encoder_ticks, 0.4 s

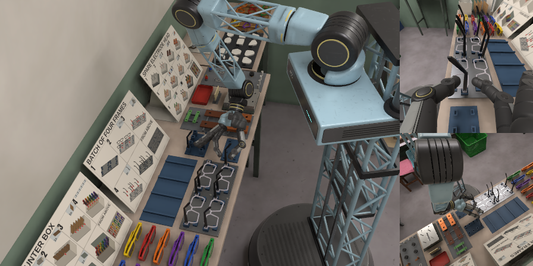R joints 35 85 -19 114 -93 -72 66, 390 -140 90, 36 75 -56, 90 -43 0, 24, tips 0 -25 176, 30 121 160, 0 22 178, -30 124 157. Torso joints 850. Camera 528 1028 1390, -2 -71 -71, -99 10 -7
2443,3017,1836,3347,985,1229,2804,24,0,-25,176,30,121,160,0,22,178,-30,124,157,850

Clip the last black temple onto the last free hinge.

2453,3002,1818,3351,963,1216,2809,24,0,-26,176,30,126,156,0,23,178,-30,125,157,850
